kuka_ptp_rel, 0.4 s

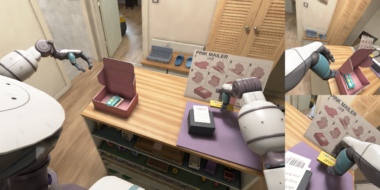R joints 76 57 -39 94 57 -69 19, 823 -420 982, 3 0 -100, 99 10 3, 39, tips 21 26 153, 29 86 155, 6 86 155. L joints 73 68 -37 88 118 -62 16, 742 394 1084, -17 -77 -61, -98 15 9, 34, tips 21 -31 153, 30 -85 155, 6 -85 154. Torso joints 450. Base. Camera 78 -266 1649, 67 29 -68, 38 -93 -3

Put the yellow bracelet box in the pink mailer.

R: PTP_REL {A1 4.19, A2 0.45, A3 -0.08, A4 1.59, A5 2.88, A6 -4.17, A7 -0.76}
R: GRIP(24.8)
L: PTP_REL {A1 -0.10, A2 0.04, A3 0.01, A4 0.02, A5 0.06, A6 0.05, A7 -0.07}
L: GRIP(33.5)
